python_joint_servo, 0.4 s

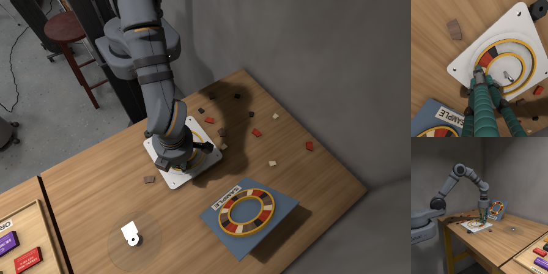R joints -9 27 29 105 -14 55 55, 555 -85 38, -1 1 -100, -100 -4 1, 26. Torso joints 719. Base. Camera 785 -159 681, -37 28 -89, 57 82 2
arm.servo_j([-0.151, 0.464, 0.508, 1.835, -0.243, 0.952, 0.959])
arm.gripper.move(0.026)
torso.move(0.719)
base.move(0.000, 0.000, 0.000)

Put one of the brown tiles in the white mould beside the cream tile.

arm.servo_j([-0.151, 0.464, 0.509, 1.834, -0.244, 0.952, 0.958])
arm.gripper.move(0.041)
